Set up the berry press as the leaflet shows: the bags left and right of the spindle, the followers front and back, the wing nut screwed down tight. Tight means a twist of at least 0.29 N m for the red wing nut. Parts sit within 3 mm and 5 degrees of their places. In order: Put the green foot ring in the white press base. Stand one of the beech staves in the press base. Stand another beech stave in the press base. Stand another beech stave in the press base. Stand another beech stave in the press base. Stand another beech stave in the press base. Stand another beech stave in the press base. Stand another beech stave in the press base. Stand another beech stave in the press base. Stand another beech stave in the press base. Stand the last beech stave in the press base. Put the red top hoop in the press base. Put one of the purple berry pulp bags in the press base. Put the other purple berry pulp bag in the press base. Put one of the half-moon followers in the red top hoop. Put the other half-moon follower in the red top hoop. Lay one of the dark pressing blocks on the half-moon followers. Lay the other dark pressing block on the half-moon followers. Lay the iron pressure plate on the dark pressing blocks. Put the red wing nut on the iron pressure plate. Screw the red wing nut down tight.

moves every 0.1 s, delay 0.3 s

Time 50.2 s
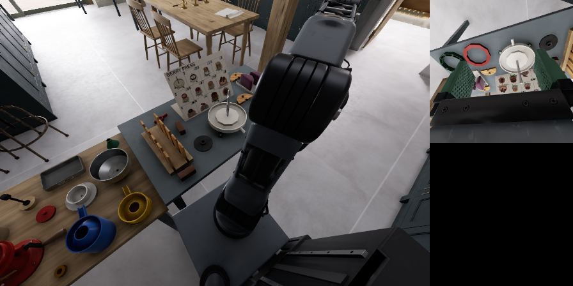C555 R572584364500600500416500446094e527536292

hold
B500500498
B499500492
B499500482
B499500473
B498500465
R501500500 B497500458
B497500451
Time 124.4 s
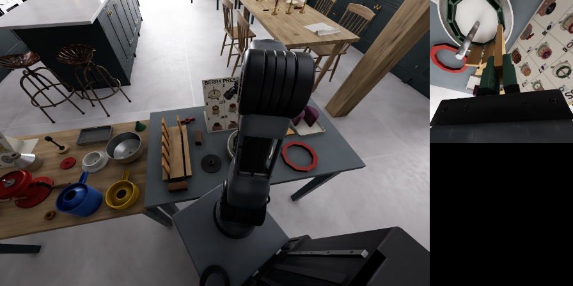C555 R533622380500600500426500567009e522539302

R500524500
R500515500
R500509500
hold
hold
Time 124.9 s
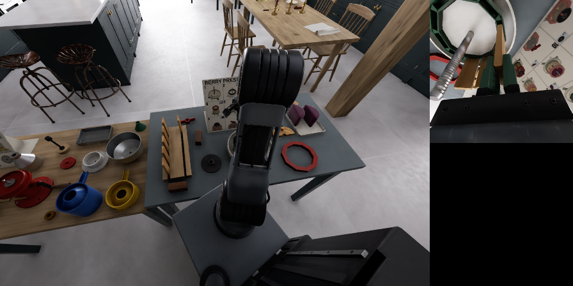C555 R533641380500600500426501567009e524542312

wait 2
R500500500
R500502499
R500504499500501500500
R500505499
R500505500
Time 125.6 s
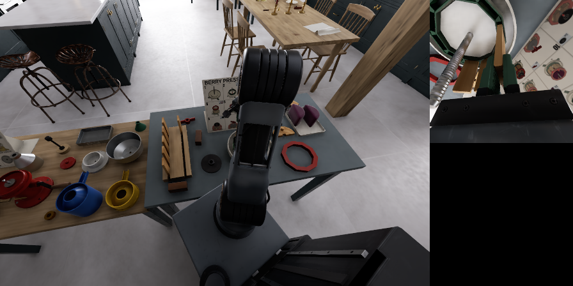C555 R533643380500600500426500567009e524543313

R500505500
R500505500
R500506500
R500506500
R500506500
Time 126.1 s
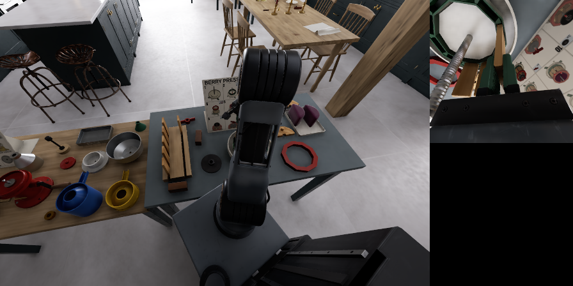C555 R533646380500600500426500568009e524543314

R500505500
R500505500
R500506501
R501506501
R501505500
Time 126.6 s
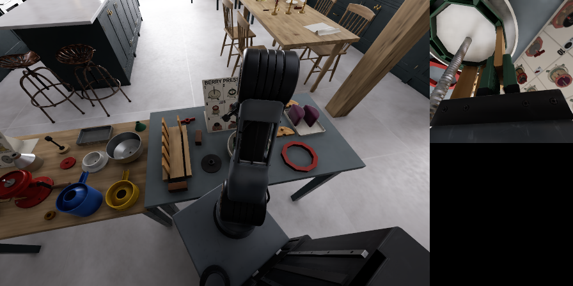C555 R533649380500600500426500568009e524544316

hold
R500502500
hold
hold
R500500500
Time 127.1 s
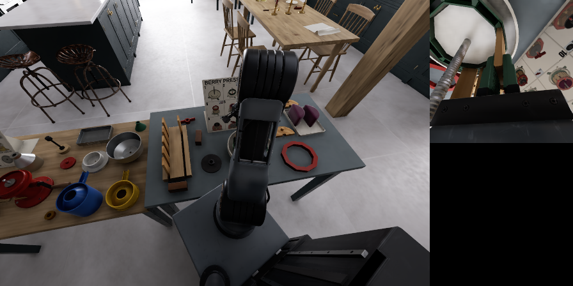C555 R533651380500600500426500568009e524545317

hold
hold
hold
R500500500500500500514
R500500500500500500511
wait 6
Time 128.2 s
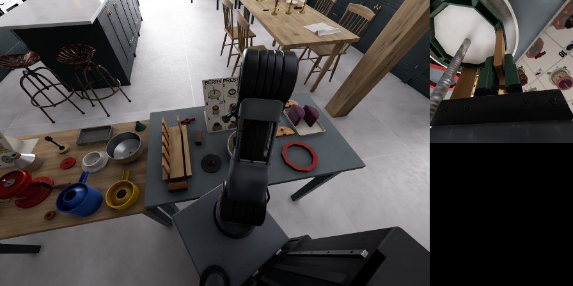C555 R533651380500600500426500568018e524545317

hold
hold
hold
R500491500
R500481500
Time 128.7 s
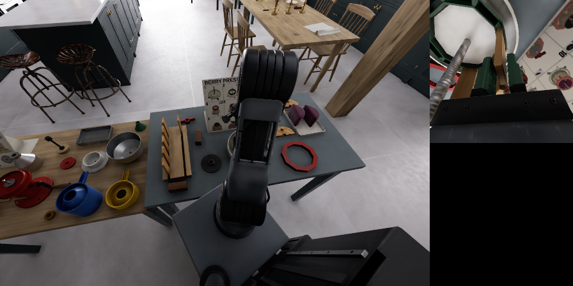C555 R533651380500600500426500568020e524545317

R498470501500499500500
R493465502500497500508
R477474505500492500500
R461487509500488500500
R453501511500485500500
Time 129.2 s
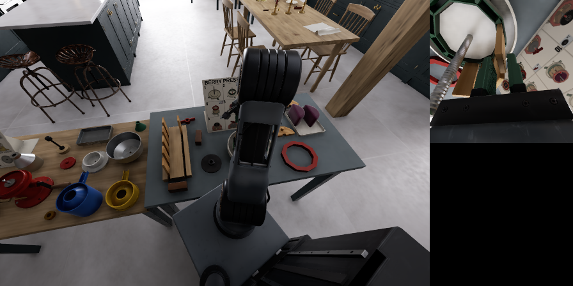C555 R533643380500600500426500567020e524543313

R451509511500484500500
R451512511500484500500
R450513511500484501500
R450513511500484501500
R451512510500484501500
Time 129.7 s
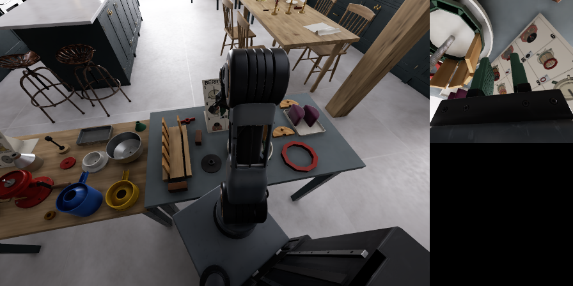C555 R513637385501600500413501549028e517543313

R451512510500484500500
R451513511500484500500
R450514511500484501500
R450514511500484501500
R454513510500485501500
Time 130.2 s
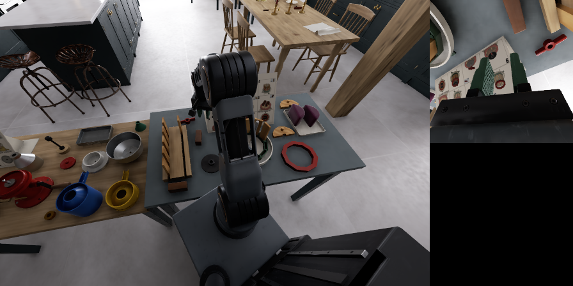C555 R486644391501600500402501520028e506549322

R458512510501486501500
R468509508501489501500
R477506506500492500500
R485503504500495500500
R492502502
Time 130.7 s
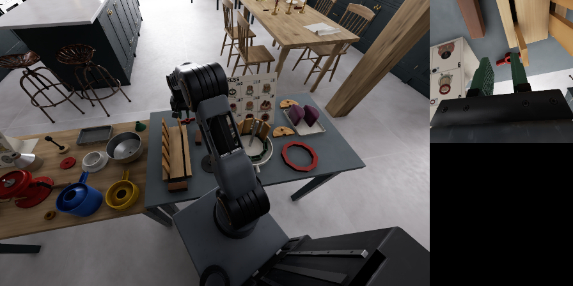C555 R460651397500600500400500491028e493560330

R497501501
hold
hold
hold
R500501500
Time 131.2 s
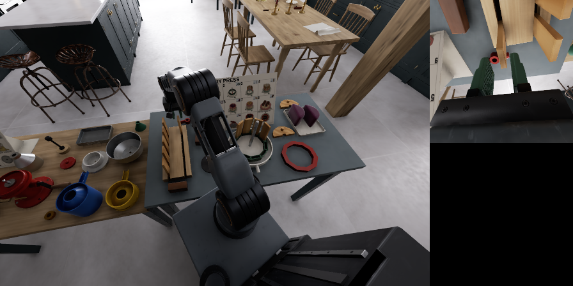C555 R452653398500600500401500483028e489565332

R499503500500499500500
R499505500
R499505501
R500505501
R500505500
R500505500
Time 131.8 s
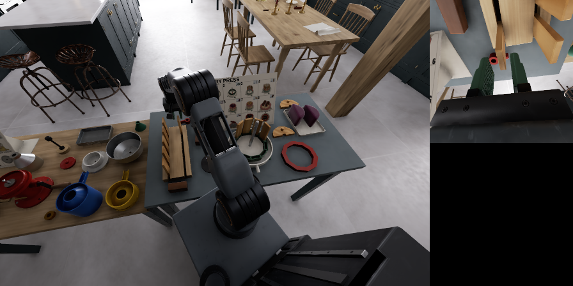C555 R452654399500600500402500482028e489565333

R500505500
R500505500
R500505500
R500505500
R500505500
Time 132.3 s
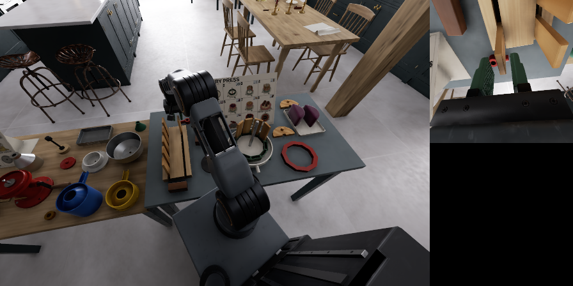C555 R452657399500600500402500482028e488567334

R500506500
R500506500
R500505500
R500504500
R500503500
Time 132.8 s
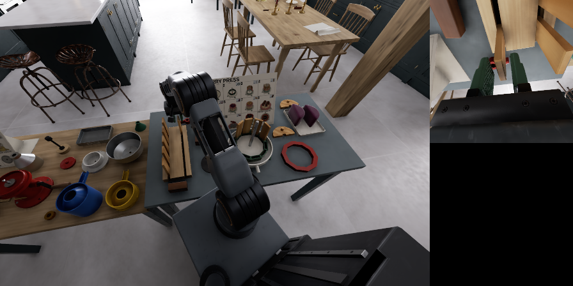C555 R452660399500600500402500482028e488568334

hold
hold
R500500500500500500472
hold
hold
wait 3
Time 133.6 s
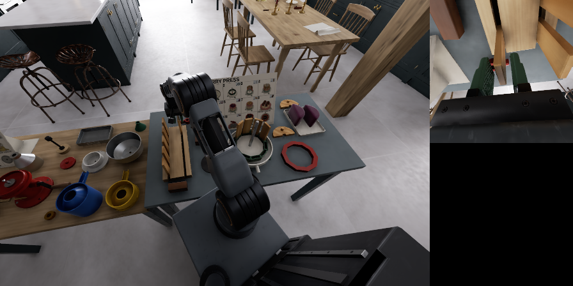C555 R452662399500600500402500482028e487569335

hold
hold
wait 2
R500490500
R500479499
R502467498
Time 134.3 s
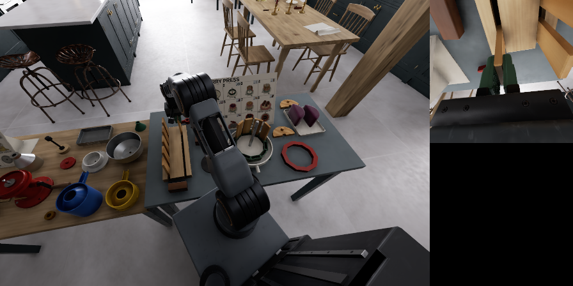C555 R452662399500600500402500482009e487569335

R506461497500501500500
R518460493500502500500
R531464489500503500500
R540470485500504500500
R544475483499505500500
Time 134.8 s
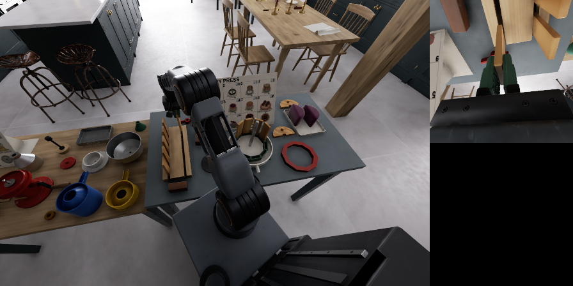C555 R453649398500600500402500483009e490563331

R545477483499505500500
R546477484500505500500
R546477483500505499500
R546478482499505499500
R545478482499505499500
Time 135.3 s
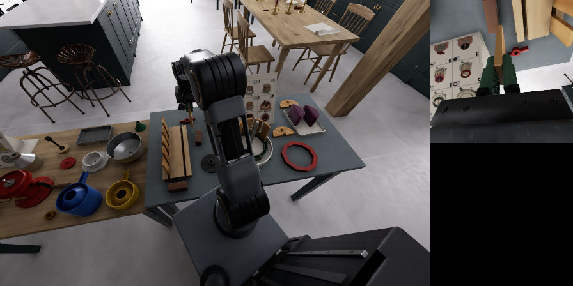C555 R474632390499600500400499490009e503548318

R545478483500505500500
R545478483500505500500
R546478483499505499500
R547478482499505499500
R546481483500505499500
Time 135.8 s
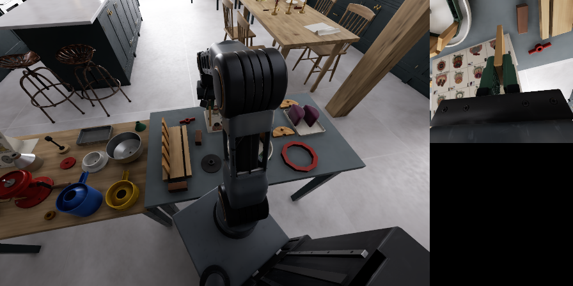C555 R498620380499600501400499500009e514539303

R541496485500504499500
R534516488499504500500
R521535494
R508547499
R501550501500500499500
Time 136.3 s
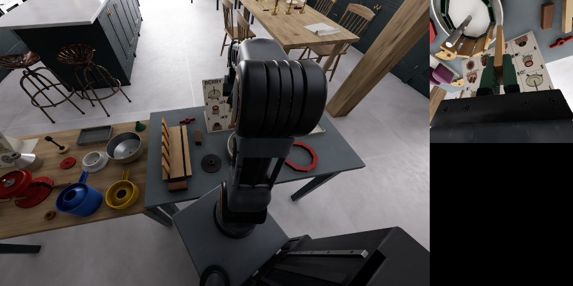C555 R522611371500600501400500509009e519536290

R500545501
R500536499
R500526499
R500516500
R500510500
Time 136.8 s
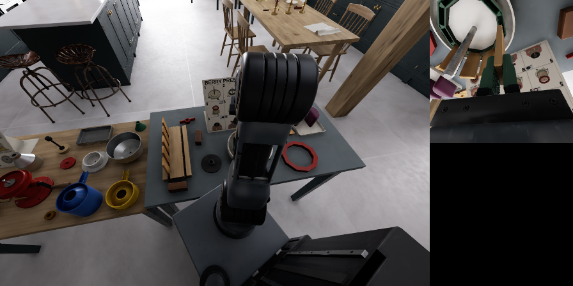C555 R528634369500600500401500511009e521538299

hold
hold
hold
R499501500
R499503499
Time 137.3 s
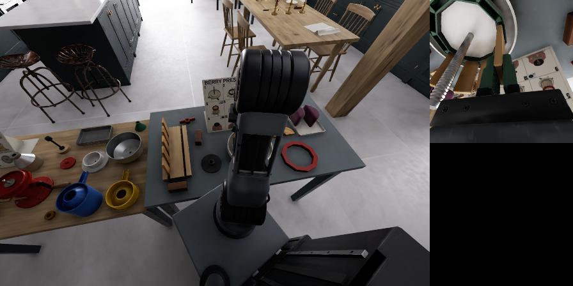C555 R528643369500600500401500511009e522539304

R499505499
R500506500
R500506500
R500505500
R500505500
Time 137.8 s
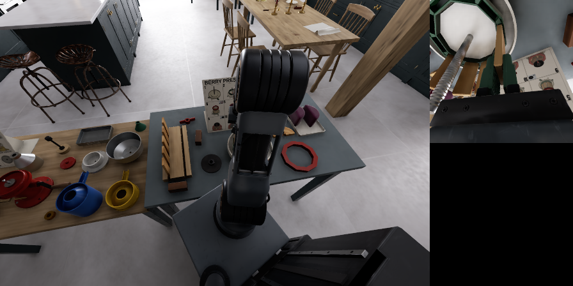C555 R528645369500600500401500511009e522539305

R500505500
R500505500
R500505500
R500505500
R500505500
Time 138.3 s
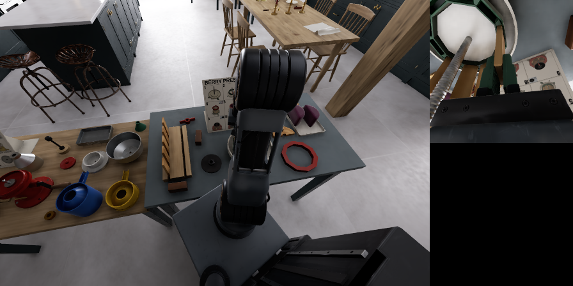C555 R528648369500600500401500511009e522540307

R499506500
R499506500
R500504500
hold
R500502500500500500500
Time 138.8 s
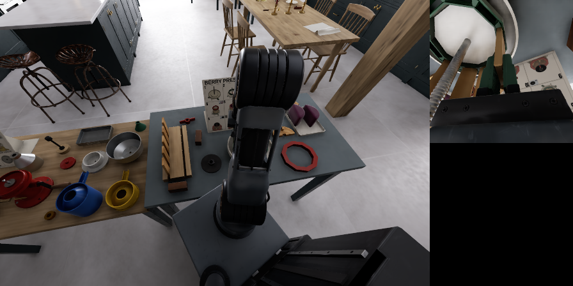C555 R527651369500600500401500511009e522541309

R500500500
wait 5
R500500500500500500514
R499500500500500500511
hold
hold
R500500500
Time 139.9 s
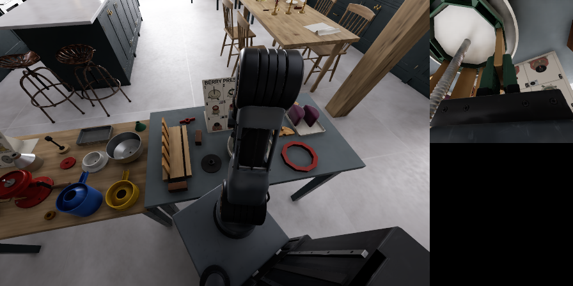C555 R528651369500600500401500511009e522541309

hold
hold
hold
hold
R500490500
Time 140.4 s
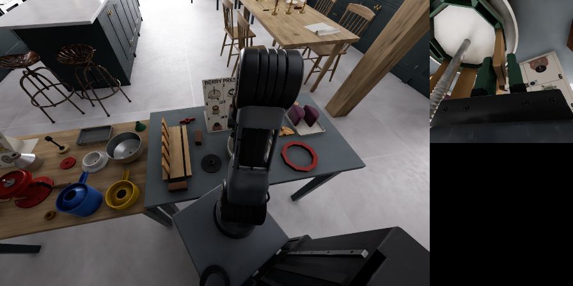C555 R527651369500600500401500511020e522541309

R499479500
R497468499
R491463497500499500508
R474473494500497500500
R458490490500496500500
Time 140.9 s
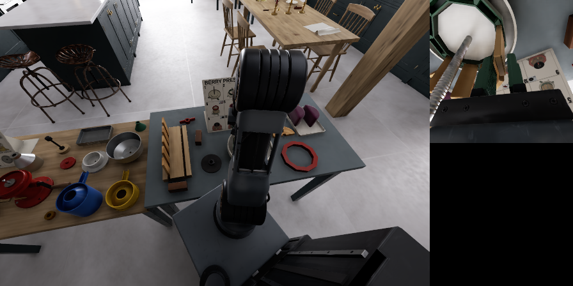C555 R527645369500600500401500511020e522540306

R450504489500495500500
R448510488500495500500
R447513487499495500500
R447514488500495501500
R447513488500495501500
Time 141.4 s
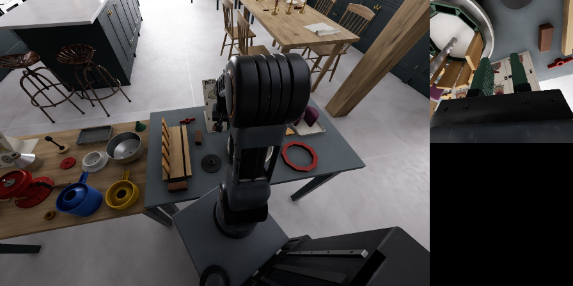C555 R508637364501600501400501504028e517537296

R448513488500495501500
R448513488500495501500
R448513488500495501500
R447513487500495501500
R448513487500495500500
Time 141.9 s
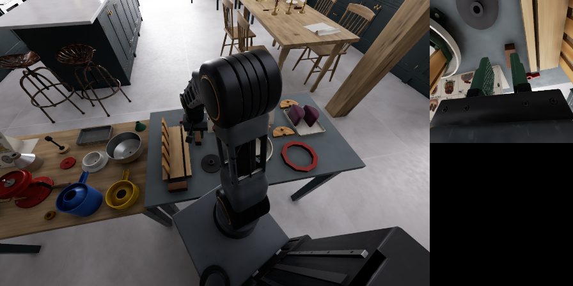C555 R479643358501600500400501495028e509538299

R451513488499495500500
R455512489499496501500
R463510491500497501500
R472508493500497501500
R483506496
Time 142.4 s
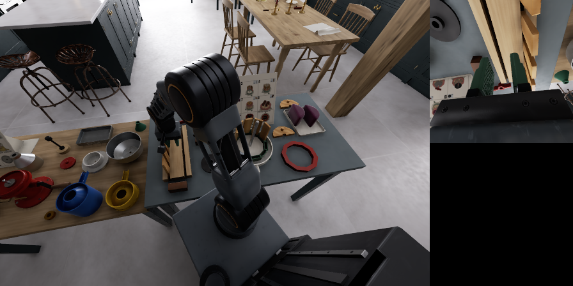C555 R452650351501600500401501486028e496543304

R491504498
hold
R499500500
hold
hold
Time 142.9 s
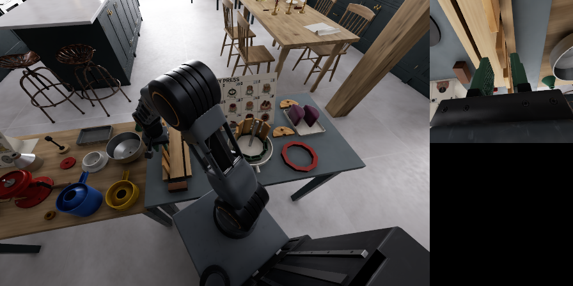C555 R441653349500600500401500483028e488547306

R500502500
R500504500500499500500
R500505500
R501505500
R501505500
R500505500
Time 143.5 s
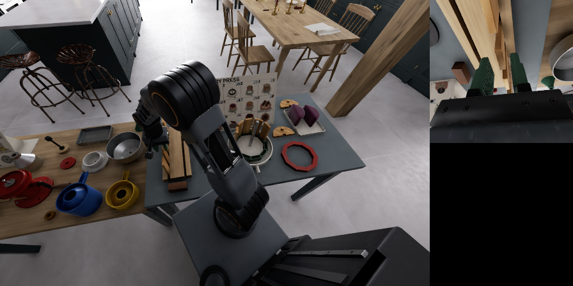C555 R441654349500600500402500482028e488547307

R500505500
R500504500
R500504500
R500505501
R500505500
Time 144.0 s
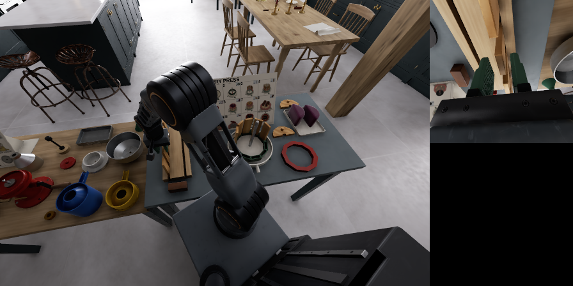C555 R441657348500600500402500482028e486548308

R500505500
R500505500
R500505500
R500505500
R500504500
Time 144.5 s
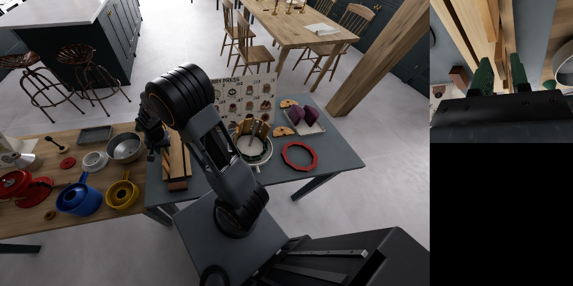C555 R441660349500600500402500482028e485549309

R500503500
hold
hold
R500500500500500500472
hold
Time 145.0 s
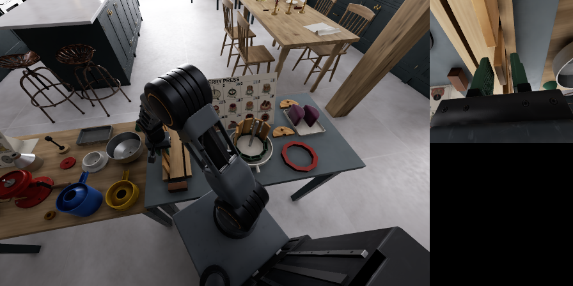C555 R441662349500600500402500482028e484550310

hold
hold
hold
hold
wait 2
R501490500
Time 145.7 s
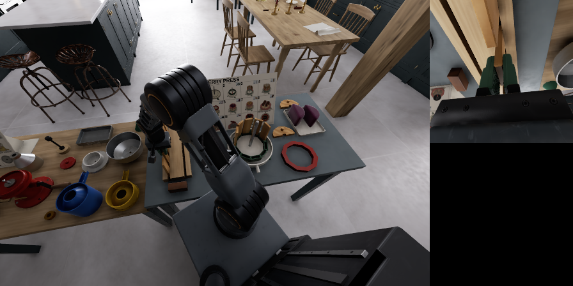C555 R441662349500600500402500482010e484550310

R501478500
R503466500
R508459501500501500500
R521459503500502500500
R535464505500502500500
R544471506500503499500
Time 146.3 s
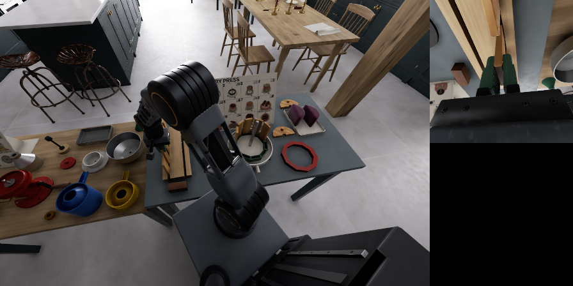C555 R441653349500600500402500482009e488547306

R548475506500503499500
R549478506500503499500
R550479505500503499500
R550478506500503499500
R550477506500504500500
